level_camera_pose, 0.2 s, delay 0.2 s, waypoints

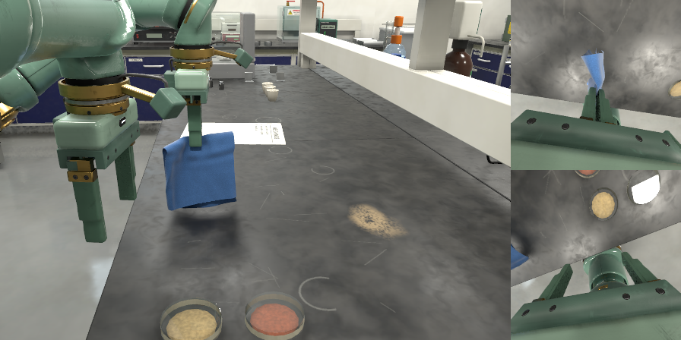R -166 229 431, 0 100 0, -5 0 -100, 90. L -100 220 676, 0 100 0, 7 0 -100, 4. Camera 363, 0 38 92, 100 -1 0
R459557358500600500495500400090 L475555419500600500507500400004

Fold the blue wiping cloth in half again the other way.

L475555419500600499507499400006
